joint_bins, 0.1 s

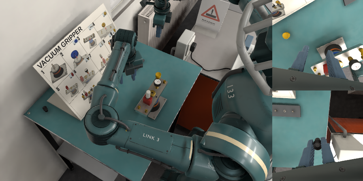R joints 98 43 -97 85 -84 89 -160, 525 -240 148, 0 0 -100, 37 -93 0, 16. L joints 95 23 -90 91 94 -92 -147, 476 64 156, 0 0 -100, -56 -83 0, 40. Torso joints 372. Base. Camera 121 498 892, 33 -46 -82, -81 -59 1

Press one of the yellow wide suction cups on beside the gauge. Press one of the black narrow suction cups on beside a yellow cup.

128 128 128 128 128 128 128 22 128 128 128 128 128 128 128 93 128 128 128 128
